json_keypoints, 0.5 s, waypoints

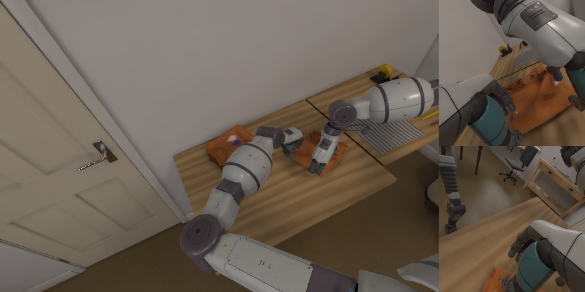R 600 13 875, 6 -12 -99, -46 88 -13, 41, tips 21 27 153, 30 88 155, 6 88 155. L 728 83 875, 6 -12 -99, -45 88 -14, 41, tips 21 -28 153, 30 -89 155, 6 -89 154. Base. Camera 168 459 1734, 64 -6 -77, -28 -95 -16
{"right": {"points": [592.4, 27.4, 993.5, 613.4, -13.4, 878.5, 585.8, 39.9, 870.5], "thumb": [21.4, 27.4, 153.1], "index": [29.6, 88.4, 154.6], "middle": [6.0, 88.3, 154.8]}, "left": {"points": [720.3, 97.6, 993.9, 713.9, 109.8, 870.9, 741.5, 56.3, 879.2], "thumb": [21.1, -27.6, 153.1], "index": [29.7, -88.7, 154.6], "middle": [5.7, -88.9, 154.2]}, "base": [0.0, 0.0, 0.000]}

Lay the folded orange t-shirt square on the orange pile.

{"right": {"points": [600.9, 17.5, 949.2, 621.4, -18.3, 832.4, 592.2, 34.7, 826.9], "thumb": [21.5, 27.2, 153.1], "index": [29.5, 88.5, 154.6], "middle": [6.0, 88.4, 154.8]}, "left": {"points": [727.0, 90.7, 948.6, 720.0, 104.5, 825.8, 747.6, 50.9, 833.2], "thumb": [21.3, -27.6, 153.2]}, "base": [-0.1, 0.0, 0.000]}
